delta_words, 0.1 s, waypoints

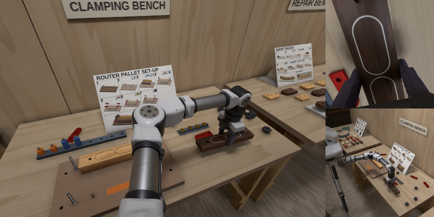R 285 526 502, 0 100 1, 31 0 -95, 56. Base. Head -18 36. Camera 583, 0 58 81, 100 0 0

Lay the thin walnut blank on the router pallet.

R left 16 up 46 near 6 tipaway 0 close 11 B500500500
